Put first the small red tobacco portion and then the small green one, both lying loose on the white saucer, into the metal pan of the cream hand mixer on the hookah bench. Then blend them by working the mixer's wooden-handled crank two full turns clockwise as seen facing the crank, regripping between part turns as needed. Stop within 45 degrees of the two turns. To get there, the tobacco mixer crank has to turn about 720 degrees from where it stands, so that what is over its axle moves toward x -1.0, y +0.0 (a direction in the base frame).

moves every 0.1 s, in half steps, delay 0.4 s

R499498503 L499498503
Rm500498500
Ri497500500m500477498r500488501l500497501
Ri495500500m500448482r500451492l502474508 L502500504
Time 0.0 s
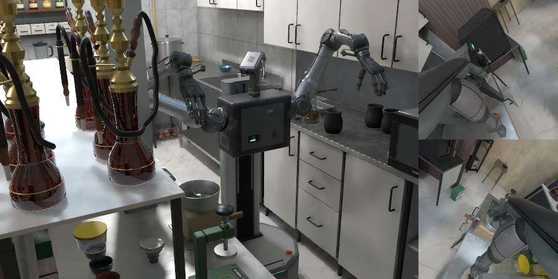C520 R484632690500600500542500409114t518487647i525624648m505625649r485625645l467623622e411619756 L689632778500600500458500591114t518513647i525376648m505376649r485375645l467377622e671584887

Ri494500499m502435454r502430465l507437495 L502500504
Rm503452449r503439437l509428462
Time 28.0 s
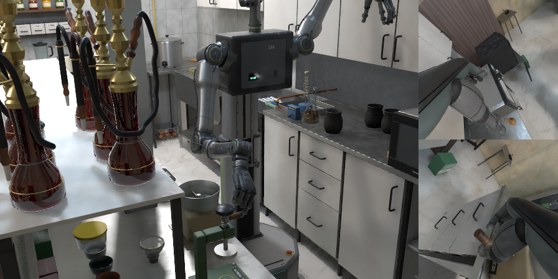C520 R522716640463591484542501409025t518526648i518586649m507552588r488548579l474546571e488681744 L690549778500600500458500591114t518513647i525376648m505376649r485375645l467377622e671502888

Rt499504500i500494500
Rt500504500i501494500
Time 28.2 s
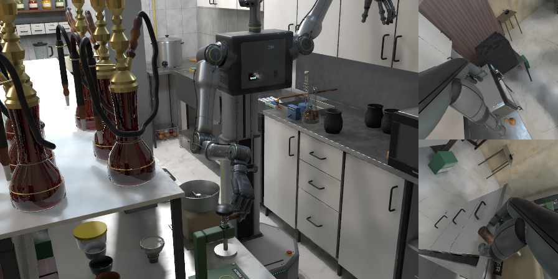C520 R520720639463591483542501409019t518530648i518582649m507552588r488548579l474546571e487681744 L690549778500600500458500591114t518513647i525376648m505376649r485375645l467377622e671502888

Rt500504500i501494500
Rt500504500i501494500
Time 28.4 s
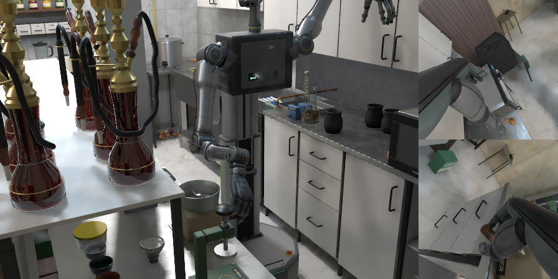C520 R519722639463591483542500409016t518531648i518579650m507552588r488548579l474546571e487681745 L690549778500600500458500591114t518513647i525376648m505376649r485375645l467377622e671502888

Rt500504500i500494500
Rt500504500i500494500
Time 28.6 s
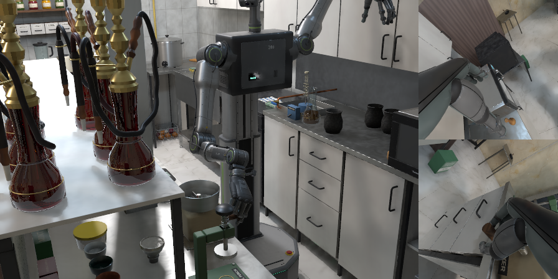C520 R519723638463591483542500409011t518534648i518574650m507552588r488548579l474546571e486682745 L690549778500600500458500591114t518513647i525376648m505376649r485375645l467377622e671502888

R498500501t500504500i500497500
R500500496t500504500i500499499
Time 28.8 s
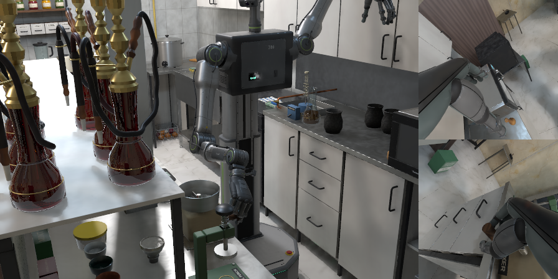C520 R519723638463591483542500409008t518536648i519571650m507552588r488548579l474546571e486682745 L690549778500600500458500591114t518513647i525376648m505376649r485375645l467377622e671502888

R504500485t500505500
R509496472t500505500
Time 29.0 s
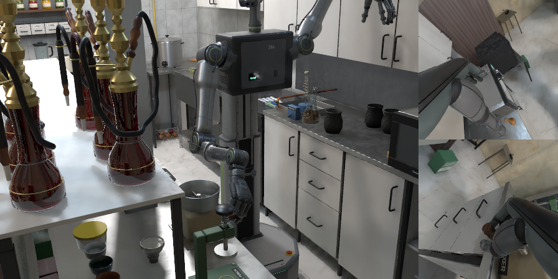C520 R519723638463591483542500409004t518539648i519568650m507552588r488548579l474546571e486682745 L690549778500600500458500591114t518513647i525376648m505376649r485375645l467377622e671502888

R513488459t501509497i502490497r500500499
R516474456t502522491i504476491m500500497r500500497l501501497
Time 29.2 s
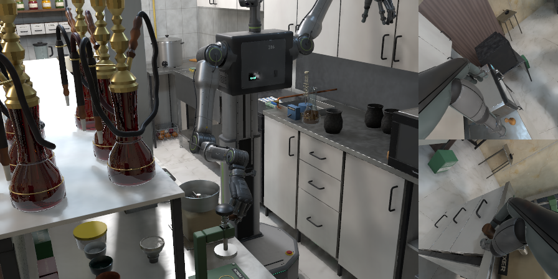C520 R519723638463591483542500409000t518541648i519566650m507552587r488548579l474546571e486681745 L690549778500600500458500591114t518513647i525376648m505376649r485375645l467377622e671502888

R516460456t504534483i507466482m500500496r500500496
R515440465t502535482i505469482l501501497
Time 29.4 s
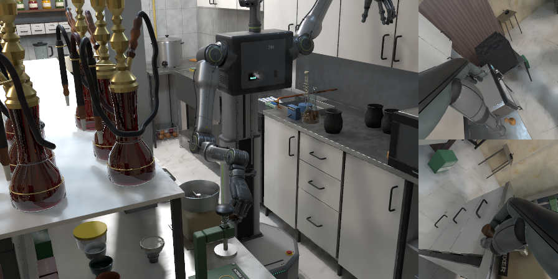C520 R519724638463591483542500409000t518542648i519566649m507552587r488548579l474546571e487681744 L690549778500600500458500591114t518513647i525376648m505376649r485375645l467377622e671502888

R510422478i503471483m500500496r500500497l501500497
R500416500t502533484m500500496r500500497l500500497
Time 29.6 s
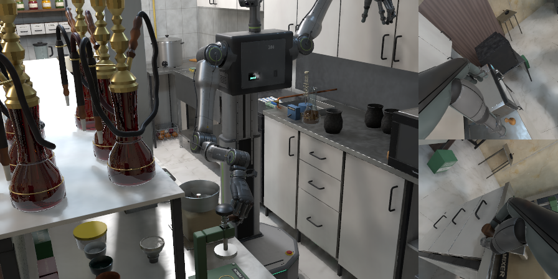C520 R520723635463591483542500409000t519544648i519565649m507552587r488548579l474546571e488680742 L690549778500600500458500591114t518513647i525376648m505376649r485375645l467377622e671502888

R492410521r500500497
R484422542t503530485i506468482m500500496r500500497l500500497
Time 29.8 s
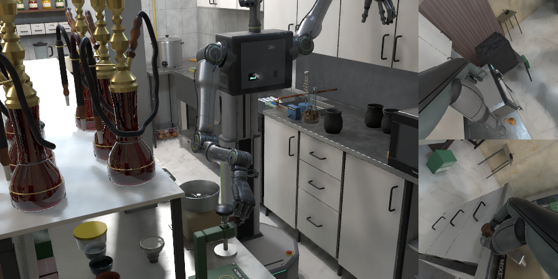C520 R522721630463592483542500409000t521547647i522559647m507552584r489548576l475547568e490677736 L690550778500600500458500591114t518513647i525376648m505376649r485375645l467377622e671502888

R475438557m500500497r500501497l500501497
R470462566t503530485m500500497r499501497
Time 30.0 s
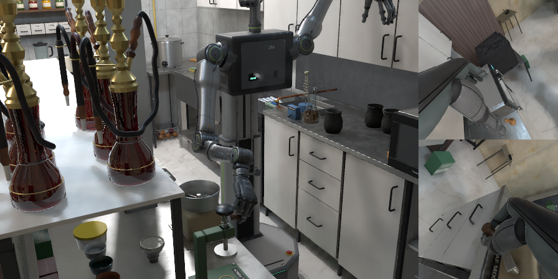C520 R523717628463591483542500409000t520548646i521560647m507552583r489548575l475548567e490677735 L690550777500600501458499591114t518513647i525376648m505376649r485375645l467377622e671502888

R468484571m500501498r499501497l500501498
R469506568m500501498l500501498
